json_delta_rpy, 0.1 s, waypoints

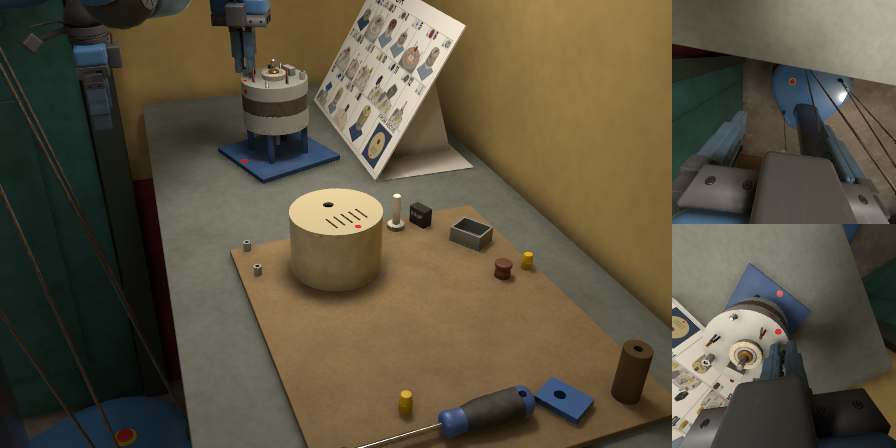R 415 235 1029, 0 0 -100, -92 39 0, 9. L 161 211 977, 0 0 -100, 0 -100 0, 94. Base. Camera 246 -959 1406, 23 83 -51, 96 -28 -1

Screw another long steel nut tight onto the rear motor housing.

{"right": {"position": {"x": -0.1, "y": -0.3, "z": 0.2}, "rotation": {"roll": 0.0, "pitch": 0.0, "yaw": 0.2}, "grip": 0.17}, "left": {"position": {"x": 0.2, "y": -0.2, "z": -0.5}}, "base": {"forward": 0.0, "left": -0.4, "turn_left": 0.0}}
